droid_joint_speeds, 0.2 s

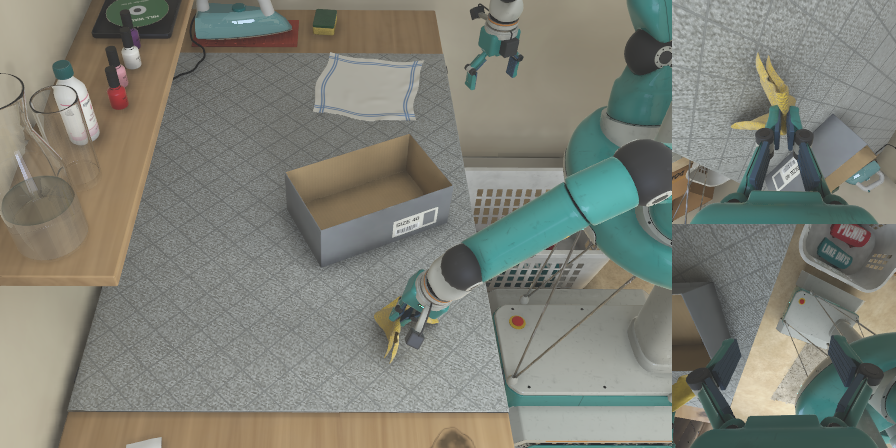R joints -8 12 122 -26 51 90, 391 -201 229, 0 0 -100, -90 -43 0, 96. L joints 22 44 81 6 35 39, 615 343 107, 34 -25 -91, 86 -32 41, 6. Torso joints 537. Camera 738 1081 1151, 0 -68 -74, -100 0 1

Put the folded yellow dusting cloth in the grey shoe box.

[0.00, 0.00, 0.00, 0.00, 0.00, 0.00, 0.00, 0.00, 0.00, 0.00, 0.00, 0.00, 0.00, 0.94, 0.000]
